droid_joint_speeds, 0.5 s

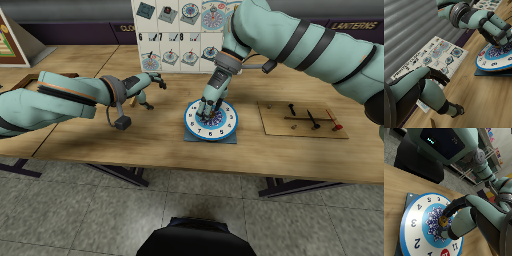R joints 108 43 -65 83 162 -107 -40, 511 -12 45, 0 1 -100, -76 65 0, 34, tips 12 16 104, 20 62 105, 6 63 105. L joints 70 82 -36 137 66 -67 75, 549 154 62, 36 -19 -91, -82 41 -41, 60, tips 13 -3 104, 18 -75 105, 4 -75 105. Torso joints 80. Base. Camera 271 11 331, 54 8 -84, 10 -99 -4

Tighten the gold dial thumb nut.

[0.01, -0.01, -0.01, -0.02, 0.02, -0.02, 0.00, 0.70, 0.002, 0.012, 0.000, 0.000, -0.010, 0.000, 0.000, -0.008, 0.000, 0.00, 0.00, 0.00, 0.00, 0.00, 0.00, 0.00, 0.26, 0.000, 0.000, 0.000, 0.000, 0.000, 0.000, 0.000, 0.000, 0.000, 0.000, 0.000, 0.000, 0.000]
